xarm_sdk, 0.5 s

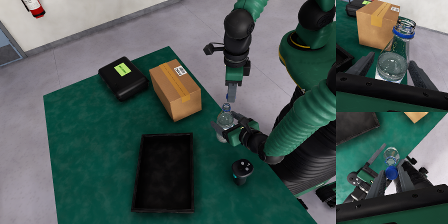R 432 -103 1101, 0 0 -100, -53 -85 0, 30. L 445 -118 947, 8 -90 -42, -100 -9 0, 84. Camera 746 350 1696, -12 -62 -77, -93 35 -14
right.set_servo_cartesian([432.3, -103.1, 1101.1, -179.8, 0.0, -31.9])
right.set_gripper_position(235)
left.set_servo_cartesian([444.9, -118.5, 946.6, 179.9, -64.8, -84.9])
left.set_gripper_position(646)

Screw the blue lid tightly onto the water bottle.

right.set_servo_cartesian([442.8, -106.1, 1076.2, -179.8, 0.0, -31.9])
right.set_gripper_position(0)
left.set_servo_cartesian([445.1, -118.6, 946.4, 180.0, -64.9, -84.9])
left.set_gripper_position(448)
